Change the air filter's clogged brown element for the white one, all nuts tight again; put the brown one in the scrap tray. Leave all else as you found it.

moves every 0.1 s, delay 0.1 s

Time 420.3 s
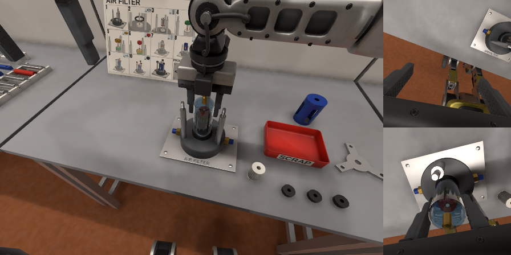C550 R510573325500600500597500478051e578518301 L452530309500600500600500492110e398478261 E505550

R500495501
R501495500
R501495500
R500495500
hold
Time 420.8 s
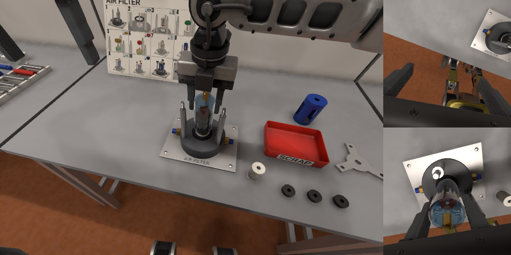C550 R511570325500600500597500478051e578517300 L452530309500600500600500492110e398478261 E505550

hold
R500499500
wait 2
R500496500
R500491499
R500488499
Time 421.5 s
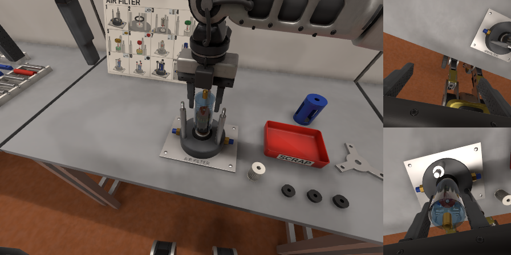C550 R510569325500600500597500478051e578516300 L452530309500600500600500492110e398478261 E505550

R501487500
R501487500
R501487500
R500487500
R500487501
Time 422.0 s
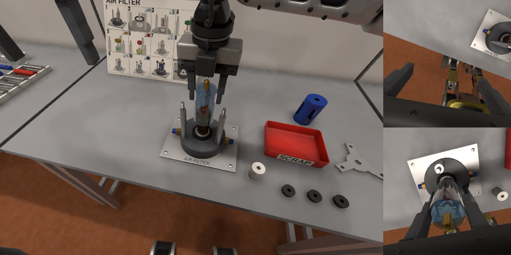C550 R511562325500600500597500478051e578513300 L452530309500600500600500492110e398478261 E505550

R500487501
R500487500
R499487499
R498488499
R499488500
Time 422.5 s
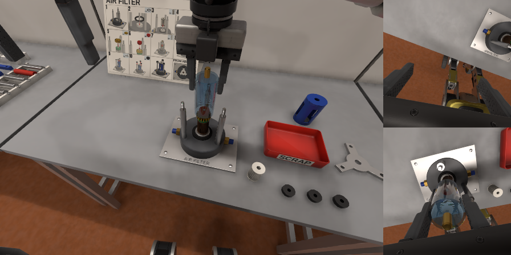C550 R510555325500600500597500478051e577510299 L452530309500600500600500492110e398478261 E505550

R500487500
R500485500
R500483499
R500480499
R500476500
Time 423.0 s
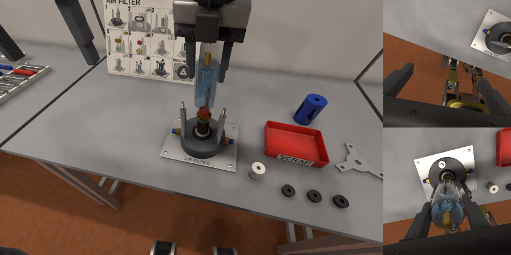C550 R510547325500600500597500478051e576506298 L452530309500600500600500492110e398478261 E505550

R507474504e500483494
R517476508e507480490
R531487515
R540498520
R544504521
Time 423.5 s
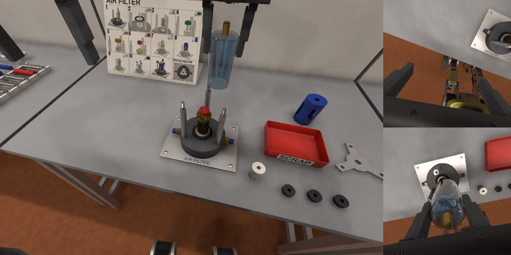C550 R520537330500600500597500478051e579499295 L452530309500600500600500492110e398478261 E505550

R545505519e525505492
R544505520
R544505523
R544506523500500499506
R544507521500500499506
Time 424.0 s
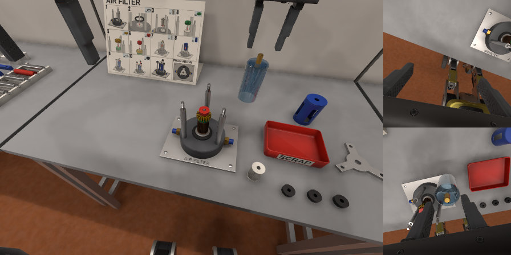C550 R544539341499600500597501478047e591503292 L452530309500600500600500492110e398478261 E505550

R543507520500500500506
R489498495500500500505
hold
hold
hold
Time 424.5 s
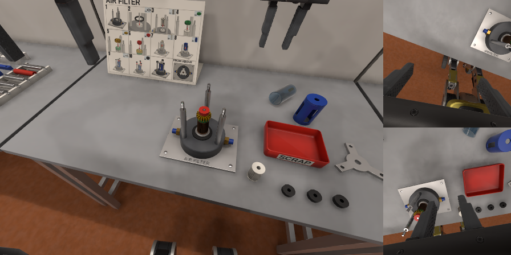C550 R547540343500600500598500478038e593505291 L451530309500600500600500492110e398478261 E505550

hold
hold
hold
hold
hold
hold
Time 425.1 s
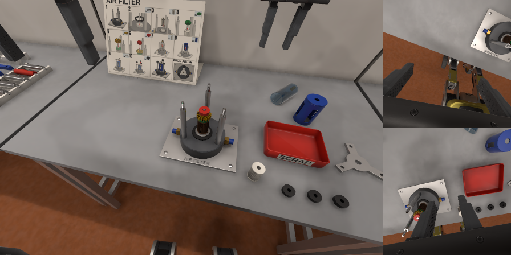C550 R548540343500600500597500478038e593505291 L452530309500600500600500492110e398478261 E505550

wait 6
R502502502501501500536
R505505504501503499500
R509508506501505499500
R512510509502506499500
R517512511503508499500
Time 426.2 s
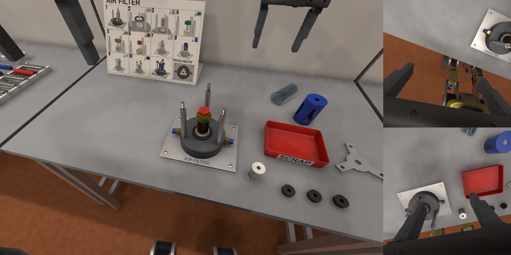C550 R550542345501600501597499474074e594505291 L452530309500600500600500492110e398478261 E505550

R520515513503510498500
R523518517503511497500
R525521520504513497500
R527522521505514497500
R527522521505514497500
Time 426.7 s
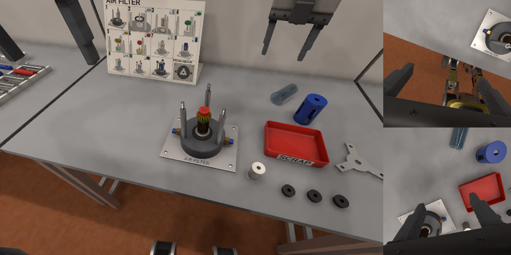C550 R559549352505600505591498458074e597509291 L452530309500600500600500492110e398478261 E505550

R526522521505513497500
R526522520505513497500
R528523521505514497500
R529524521505514497500
R525526518504514497500
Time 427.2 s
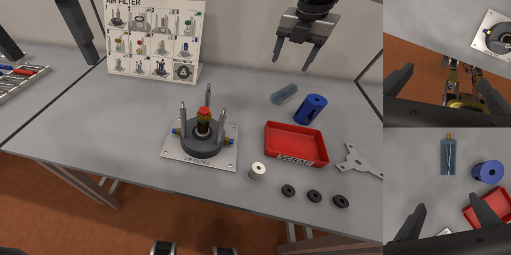C550 R576563364513598512575498434074e597515292 L452530309500600500600500492110e398478261 E505550

R521527514504513497500
R516527511504510497500
R512527508503507498500
R508524506
R506521504
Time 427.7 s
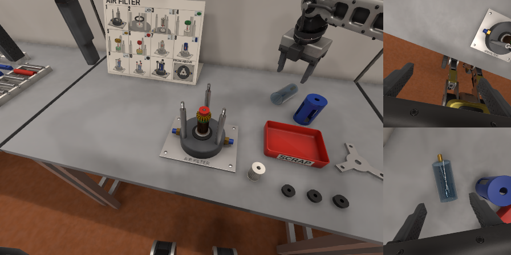C550 R586577372521597515560500420074e595522294 L452530309500600500600500492110e398478261 E505550

R503516503
R502511502
R501506502
hold
hold
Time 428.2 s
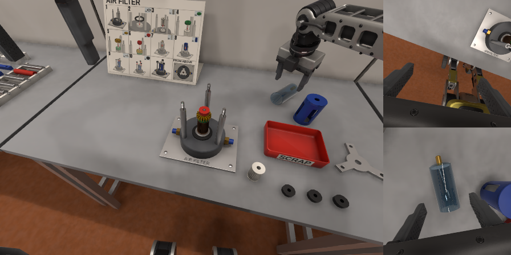C550 R588585373521597515559500420074e594526295 L452530309500600500600500492110e398478261 E505550

hold
R501501500500500500496
R502504501
R502507501
R501508501
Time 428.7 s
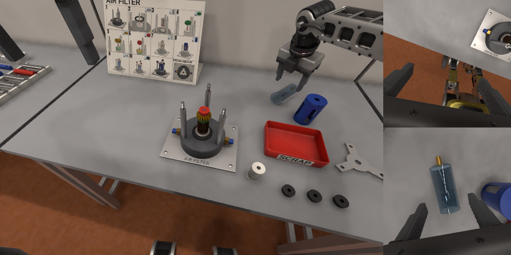C550 R588586373521597515559500420070e594527295 L452530309500600500600500492110e398478261 E505550

R501510501
R502512502
R503514503500500500503
R503515504
R503516504500500500496
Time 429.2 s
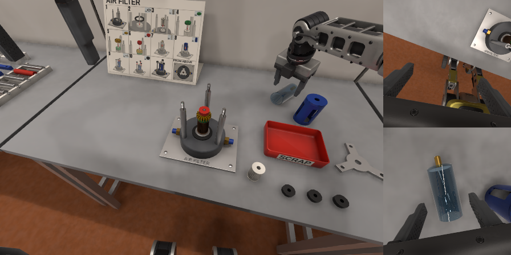C550 R590592375521597515559500420073e592530296 L452530309500600500600500492110e398478261 E505550

R503515503
R503514503
R503512502
R502511502
R501509502
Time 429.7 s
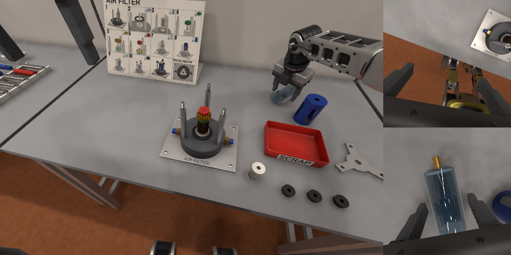C550 R591600376521597515559500419069e589534297 L452530309500600500600500492110e398478261 E505550

R501506501
R501504500
hold
hold
hold
R500500500500500500462
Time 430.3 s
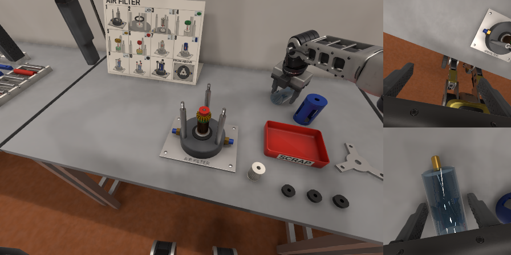C550 R592603376521597515559500420069e588536298 L452530309500600500600500492110e398478261 E505550

hold
hold
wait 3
R500496500
R499492500
R499488499
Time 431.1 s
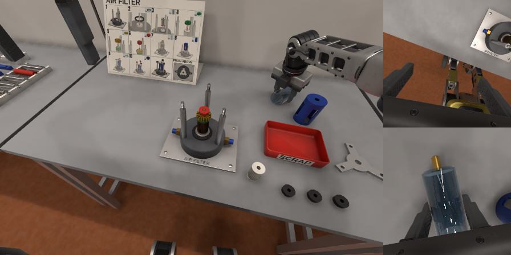C550 R592602376521597515559500420050e588536298 L452530309500600500600500492110e398478261 E505550

R498486499500501500500
R494486498500505500500
R487489496500509500500
R480493494500512500500
R475496494500514500500
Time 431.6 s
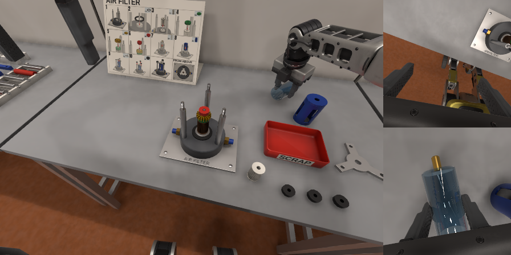C550 R589596375522597514554500416050e589532298 L452530309500600500600500492110e398478261 E505550

R473499494500515500500
R473500493500516500500
R473500492500516500500
R473499492500516500500
R472500492500516500500
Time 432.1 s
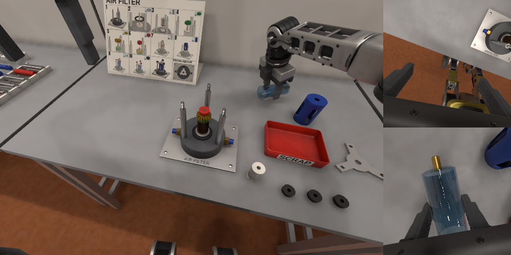C550 R575595372525597507528500404050e583531300 L452530309500600500600500492110e398478261 E505550

R471500492500516500500
R471501492500516500500
R473500493500516500500
R474500493500515500500
R476500492500514500500
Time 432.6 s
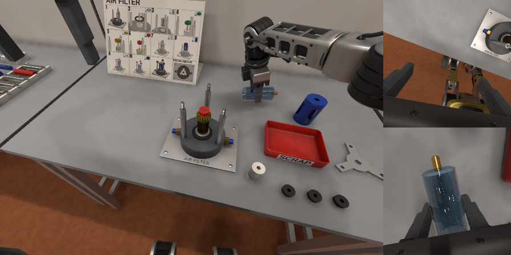C550 R559595368526597500498500400050e574532302 L452530309500600500600500492110e398478261 E505550

R479502492500512500500
R482505494500510501500
R488509497500506500500
R494511499500502500500
R498511500
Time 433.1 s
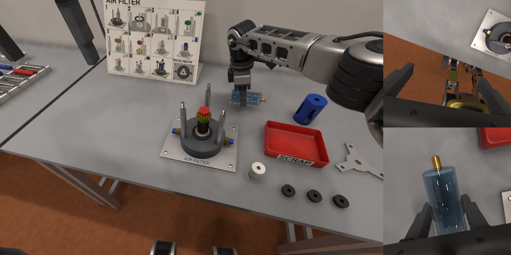C550 R549597364525597495478500402050e567533303 L452530309500600500600500492110e398478261 E505550

R499510500
R499506500500500500500
hold
hold
hold
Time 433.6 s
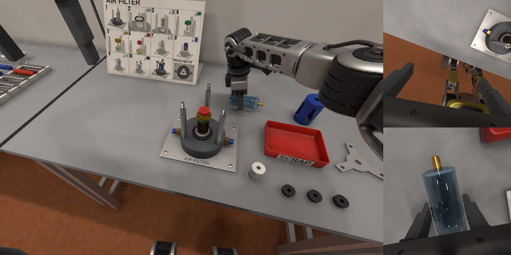C550 R548601364525597494478500403050e566536303 L452530309500600500600500492110e398478261 E505550

R500501500
R500502500
R500502500
R500502499
R500502499
R501502500
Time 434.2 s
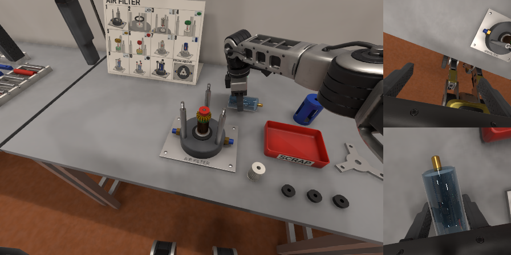C550 R548602364525597494478500403050e566536303 L452530309500600500600500492110e398478261 E505550

R501502500
R500503500
R500504499
R500500500
hold
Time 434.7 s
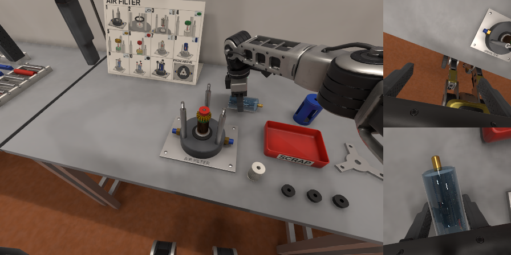C550 R549603364525597495478501403050e566536304 L452530309500600500600500492110e398478261 E505550

hold
hold
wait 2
R499500500500500500515
hold
hold
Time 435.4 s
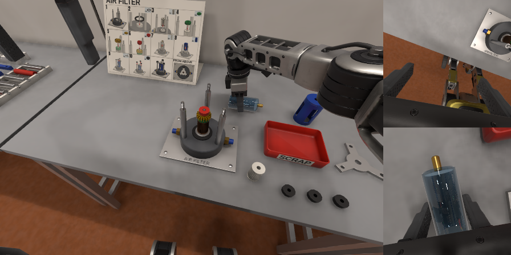C550 R549603364525597494478500403053e566536303 L452530309500600500600500492110e398478261 E505550

hold
hold
hold
hold
R501501500501500507500
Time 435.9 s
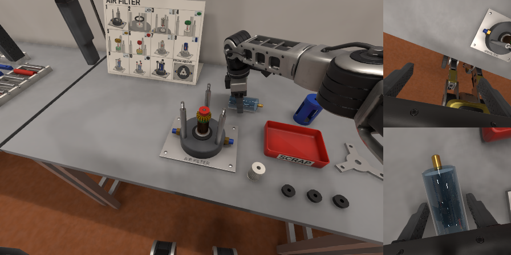C550 R548603364525597494478500403065e566536303 L452530309500600500600500492110e398478261 E505550

R501501500503500513500
R502500500504500516500
R501500500504500516500
R501500500503500516500
R501500500503500516500
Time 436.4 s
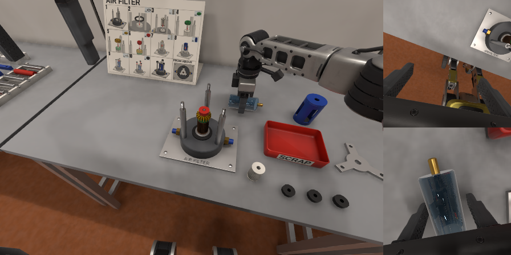C550 R549603364507600499478500403065e579537301 L452530309500600500600500492110e398478261 E505550

R501500500504500516500
R501500499504500516500
R501500499504500515500
R501500499503500515500
R501500500503500516500
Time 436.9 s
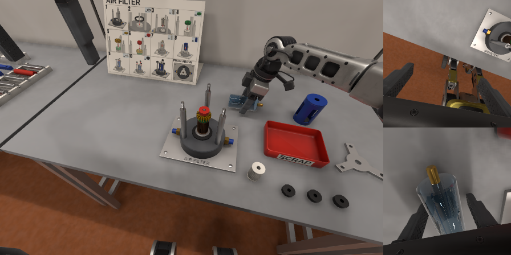C550 R549603364478597505478500403065e592541295 L452530309500600500600500492110e398478261 E505550

R502500500504500516500
R502500499504500516500
R501500499503500516500
R501500500503500516500
R502500500504500514500
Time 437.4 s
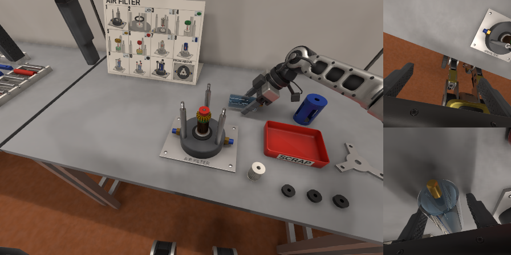C550 R550603363449585512478500403065e600547289 L452530309500600500600500492110e398478261 E505550

R502499500503500509500
hold
hold
hold
R501500502499500500492
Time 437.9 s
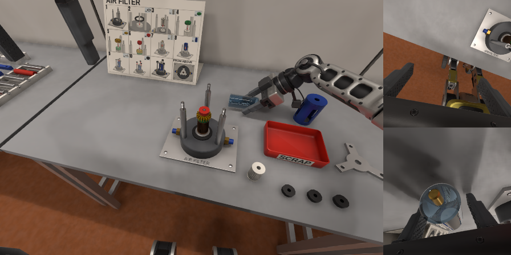C550 R551602363437576515478501403065e602551286 L452530309500600500600500492110e398478261 E505550

R501500503
R500500503500500500500
R500500501
hold
hold
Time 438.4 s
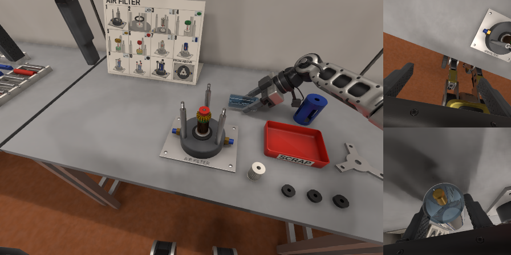C550 R551602364437576514478500403057e601551287 L452530309500600500600500492110e398478261 E505550

hold
hold
R500500500500500500474
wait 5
R500496499
R499493499
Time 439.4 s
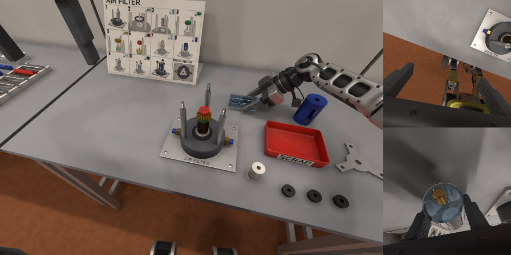C550 R551602364437576514478500403050e601551287 L452530309500600500600500492110e398478261 E505550

R499490500
R500489500500500499500
R502489500499500494500
R503490499497500488500
R503490498496500485500
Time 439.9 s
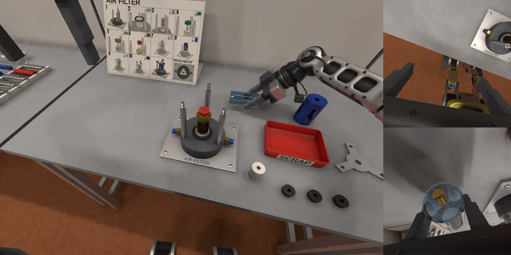C550 R551598364440579514478500403050e602548287 L452530309500600500600500492110e398478261 E505550

R504490499496500484500
R505490499496500484500
R505490500496500483500
R505490499496500483500
R505490498496500483500
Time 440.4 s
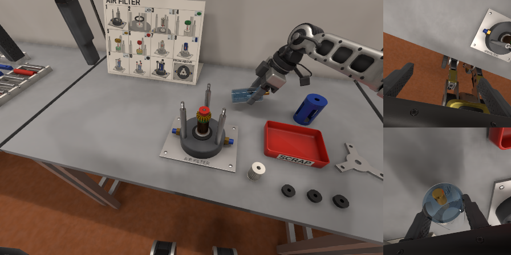C550 R553592364466594508477500403050e598538292 L452530309500600500600500492110e398478261 E505550

R506490498496500484500
R506490499496500484500
R506491498496500483500
R507491497496500483500
R509491496497500483500
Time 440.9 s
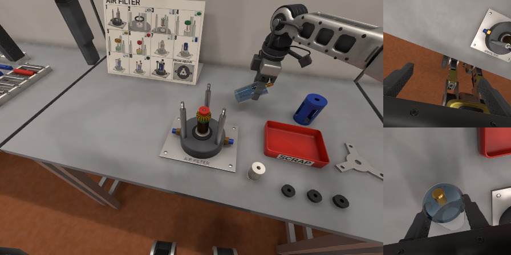C550 R556587363496600501477500403050e590531297 L452530309500600500600500492110e398478261 E505550

R511491496497500484500
R512493496496500484500
R514494496496500483500
R513496495496500483500
R513497494496500483500
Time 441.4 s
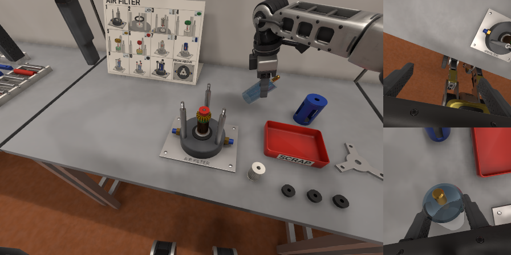C550 R563583361527596494477500403050e582526300 L452530309500600500600500492110e398478261 E505550

R514498495496500483500
R515499495496500484500
R513500495496500484500
R512501495496500483500
R510503496496500483500
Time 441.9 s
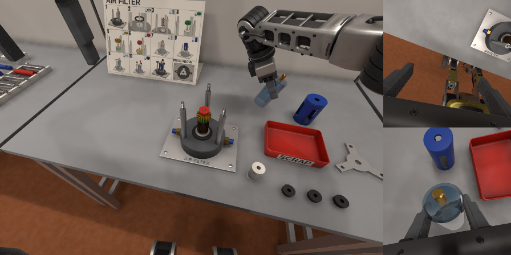C550 R570582358555583487477500403050e575526302 L452530309500600500600500492110e398478261 E505550

R508504497496500484500
R506507498497500488500
R503508500498500492500
R502509500499500495500
R501510500
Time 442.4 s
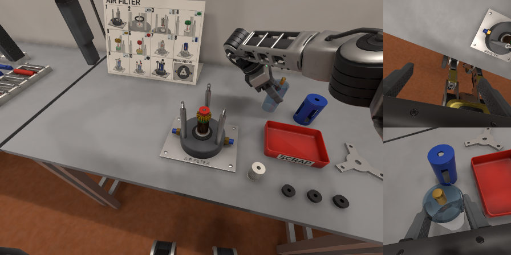C550 R574585356573566483477500403050e565531304 L452530309500600500600500492110e398478261 E505550

R500509500
R500507501
hold
hold
hold
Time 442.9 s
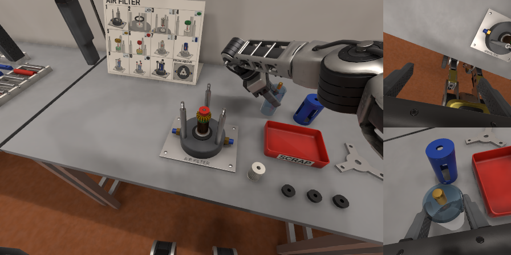C550 R574589357575564483477500403050e563534304 L452530309500600500600500492110e398478261 E505550

R500500500
R499501500
R499502500
hold
R500502500
R500502500
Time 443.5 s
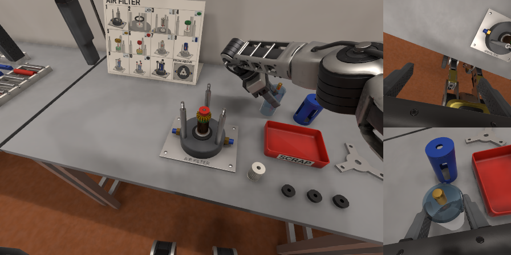C550 R574590357575564483477500403050e563534304 L452530309500600500600500492110e398478261 E505550

R500502500
R500502500
R500503499
hold
R501502500
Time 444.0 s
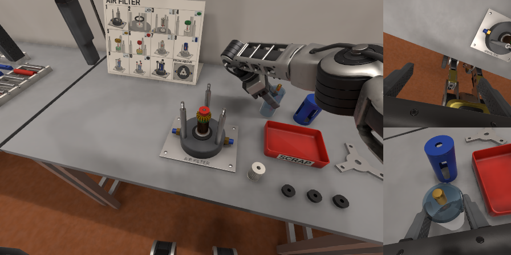C550 R574591357575564483477500403050e563535304 L452530309500600500600500492110e398478261 E505550

R501502501
R500502500
R500502500
R500500500
hold
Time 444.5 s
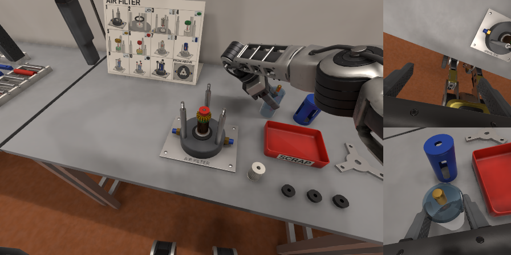C550 R575592357575564483477500403050e563536304 L452530309500600500600500492110e398478261 E505550

hold
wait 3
R500500500500500500522
hold
hold
hold
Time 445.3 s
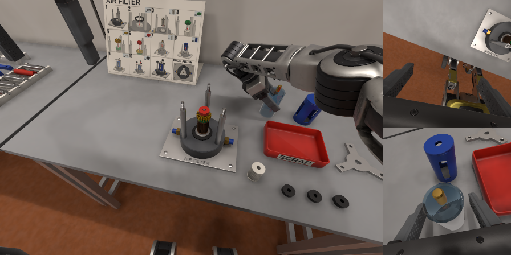C550 R575592357575564483477500403072e563535304 L452530309500600500600500492110e398478261 E505550

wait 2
R500497500
R500492500
R500487501
R501483501
R500478500
R499475499
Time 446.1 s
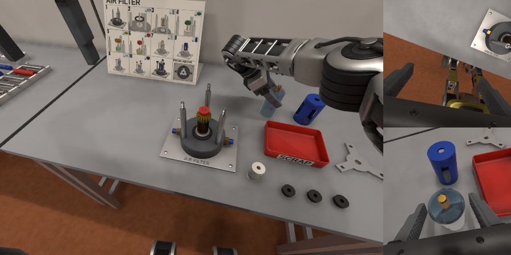C550 R575587357575564483477500403072e564532304 L452530309500600500600500492110e398478261 E505550

R499473499500499500500
R500473500499498501500
R501472501497493504500e511474497
R499472501496488507500
R498472501495486508500e516470493
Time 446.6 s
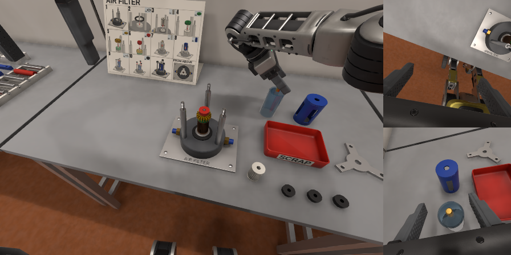C550 R574574357574565484480499402072e568522303 L452530309500600500600500492110e398477261 E505550

R497474502495486508500
R495474501495486508500e512475492
R493475498495486508500
R489476496495486508500e509477490
R485479494495486508500
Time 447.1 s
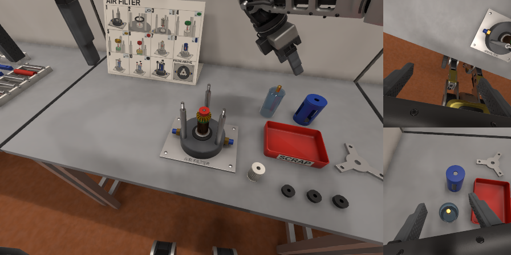C550 R572558357565576498510488401072e576508299 L452530309500600500600500492110e398478261 E505550

R481483492495486508500e506482491
R479488490494486508500
R477494488494486508500
R475498488495486508500
R473499488495486508500
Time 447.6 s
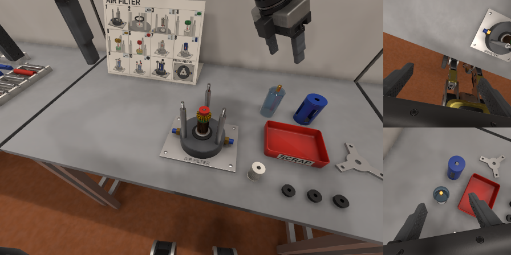C550 R562550352553585506538482409072e580499295 L452530309500600500600500492110e398478261 E505550

R472499488495486508500
R472500486495485509500
R472501485495485509500
R474502486495486508500
R475502487494486508500
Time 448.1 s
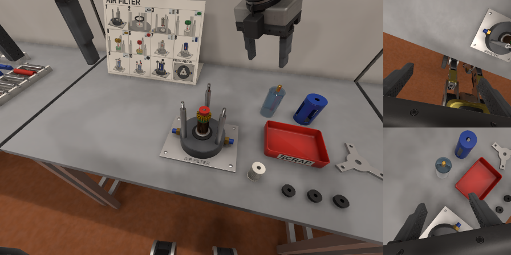C550 R547550345537592510564483425072e582498293 L452530309500600500600500492110e398478261 E505550

R475502487494486508500
R474501486495486508500
R474501486495486508500
R474500485495486509500
R474501485495486509500e499501501
